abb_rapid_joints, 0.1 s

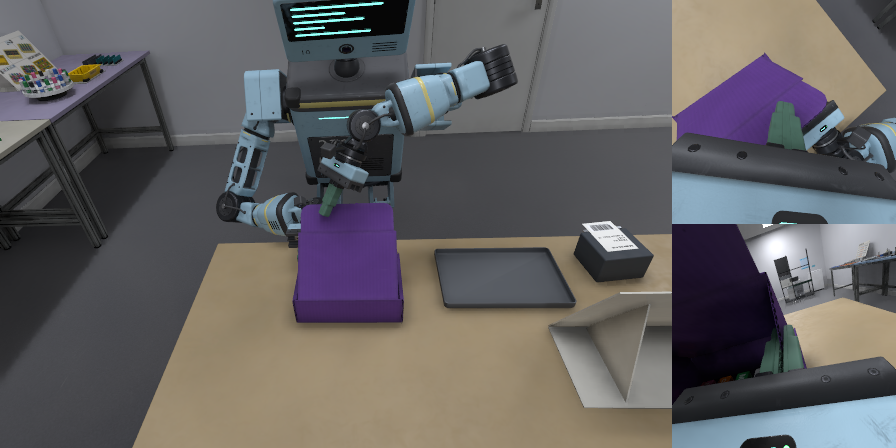R joints 54 25 -60 117 -53 -71 78, 555 -111 111, 99 -6 8, -6 -100 -6, 2. L joints 149 18 -111 104 95 -44 38, 524 -49 226, 38 -44 -82, -77 -64 -1, 0. Torso joints 394. Base. Camera 1321 47 782, -80 -8 -60, -5 100 -6
T_ROB_R: MoveAbsJ [54.3,25.4,-60.1,117.3,-52.7,-70.9,78.3], vmax, fine, tool0;
T_ROB_R: g_MoveTo 2.4;
T_ROB_L: MoveAbsJ [149.1,17.9,-111.0,103.7,95.4,-44.3,37.7], vmax, fine, tool0;
T_ROB_L: g_MoveTo 0.0;
Set_torso [394.3];
Set_base [0.0,0.0,0.0];

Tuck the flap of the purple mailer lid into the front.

T_ROB_R: MoveAbsJ [54.3,25.5,-59.9,117.4,-51.6,-71.1,78.0], vmax, fine, tool0;
T_ROB_R: g_MoveTo 0.2;
T_ROB_L: MoveAbsJ [148.3,17.7,-113.0,108.1,89.2,-42.0,44.4], vmax, fine, tool0;
Set_base [0.0,-0.2,0.0];
